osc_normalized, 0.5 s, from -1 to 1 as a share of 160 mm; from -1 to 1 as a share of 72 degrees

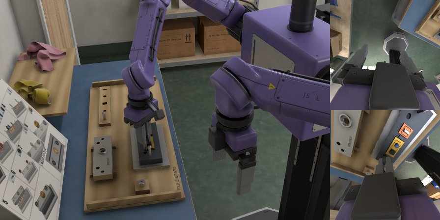R 481 -92 102, 0 0 -100, -89 -46 0, 9. L 401 286 269, 0 0 -100, 0 -100 0, 94. Base. Camera 707 806 837, -26 -78 -57, -94 35 -5

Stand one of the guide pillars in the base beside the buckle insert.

[0.011, -0.010, -0.071, 0.000, 0.000, 0.000, 1.00, 0.000, 0.000, 0.000, 0.000, 0.000, 0.000, -1.00, 0.000, 0.000, 0.000]
